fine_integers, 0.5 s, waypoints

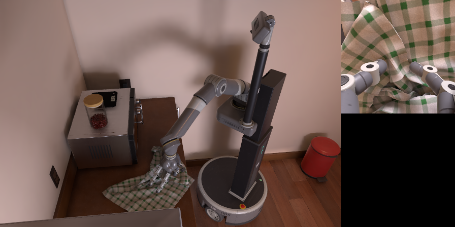R 112 690 954, 0 0 -100, 14 99 0, 38, tips 0 -31 176, 30 121 160, 0 30 178, -30 124 158. Camera -479 1373 2166, 50 -58 -64, -77 -64 -1
11156,69050,95412,2208,31329,-24,3793,0,-3129,17605,3034,12086,16040,0,2994,17837,-3034,12386,15760

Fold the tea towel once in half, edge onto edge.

11145,69130,97382,2204,31330,-24,4024,0,-3306,17601,3034,12349,15772,0,3103,17834,-3034,12379,15752
